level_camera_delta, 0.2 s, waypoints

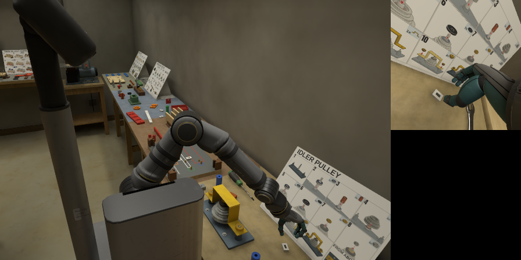R 333 688 660, -1 100 0, 100 1 -1, 35, tips 13 16 104, 18 63 106, 4 63 105. Base. Camera 765, 1 42 91, 100 -2 0

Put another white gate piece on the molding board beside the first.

R501529499500500500501t500500500m500500500 B500500500
